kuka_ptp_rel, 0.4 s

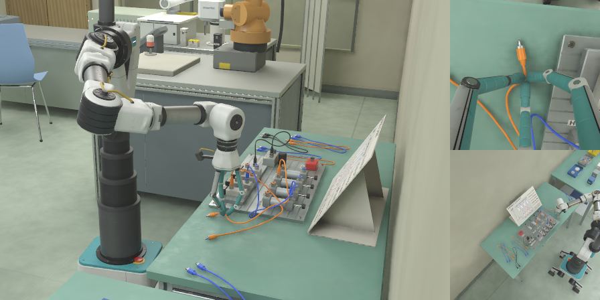R joints 66 69 -81 122 73 -81 -5, 473 -336 23, 0 0 -100, 53 85 0, 2, tips 0 -6 201, 7 4 200, -7 5 201. Torso joints 343. Base. Camera 731 -1800 787, -17 92 -36, 98 19 3

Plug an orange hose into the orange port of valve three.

PTP_REL {A1 -0.56, A2 -0.82, A3 -0.28, A4 -1.38, A5 -0.62, A6 0.69, A7 -0.41}
GRIP(0.4)
SET_thumb({thumb_x 0.0, thumb_y -15.5, thumb_z 3.5})
SET_index({index_x 14.3, index_y 7.6, index_z 4.4})
SET_middle({middle_x -15.4, middle_y 9.6, middle_z 4.4})
